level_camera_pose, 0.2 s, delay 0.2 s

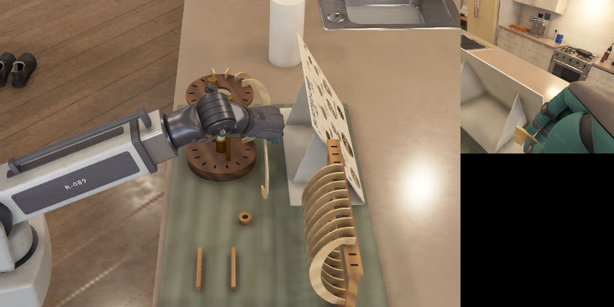R 63 1016 1267, 1 89 45, 94 -16 29, 0, tips 16 41 122, 23 57 121, 7 53 123, -8 29 64, -17 31 56. Base. Camera 2233, -1 65 76, 100 1 0
R516754567501589545594484529000t500500500i500500500m500500500r500500500l500500500 B500500500

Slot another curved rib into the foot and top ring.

R512756584490589544584484552000t499514494i498495499m498490495r500500499
